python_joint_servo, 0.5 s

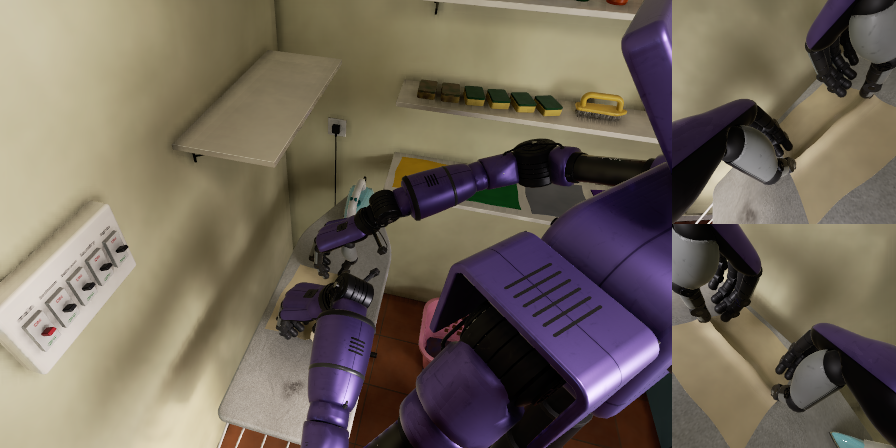R joints 69 -1 -99 65 -124 39 -153, 745 236 935, 0 0 -100, 59 81 0, 28, tips 27 56 217, 37 109 220, 7 111 221, -22 111 214, -50 116 194. L joints 3 37 -28 123 0 -89 67, 590 408 934, 0 0 -100, -87 -50 0, 19, tips 27 -63 217, 37 -108 221, 7 -108 220, -22 -112 214, -50 -114 193. Torso joints 730. Camera -97 732 2089, 63 -37 -69, -50 -87 2
right.servo_j([1.197, -0.023, -1.726, 1.141, -2.161, 0.681, -2.674])
right.gripper.move(0.028)
right.move_thumb(0.027, 0.056, 0.217)
right.move_index(0.037, 0.109, 0.220)
right.move_middle(0.007, 0.111, 0.221)
right.move_ring(-0.022, 0.111, 0.214)
right.move_little(-0.050, 0.116, 0.194)
left.servo_j([0.051, 0.647, -0.489, 2.145, -0.006, -1.556, 1.173])
left.gripper.move(0.019)
left.move_thumb(0.027, -0.063, 0.217)
left.move_index(0.037, -0.108, 0.221)
left.move_middle(0.007, -0.108, 0.220)
left.move_ring(-0.022, -0.112, 0.214)
left.move_little(-0.050, -0.114, 0.193)
torso.move(0.730)

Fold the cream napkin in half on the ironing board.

right.servo_j([1.193, -0.043, -1.733, 1.117, -2.154, 0.687, -2.681])
right.gripper.move(0.088)
right.move_thumb(0.027, 0.024, 0.218)
right.move_index(0.036, 0.139, 0.219)
right.move_middle(0.007, 0.139, 0.219)
right.move_ring(-0.022, 0.140, 0.212)
right.move_little(-0.048, 0.143, 0.191)
left.servo_j([0.070, 0.652, -0.486, 2.109, 0.024, -1.534, 1.167])
left.gripper.move(0.074)
left.move_thumb(0.026, -0.032, 0.218)
left.move_index(0.037, -0.132, 0.219)
left.move_middle(0.007, -0.133, 0.219)
left.move_ring(-0.022, -0.133, 0.213)
left.move_little(-0.048, -0.136, 0.191)
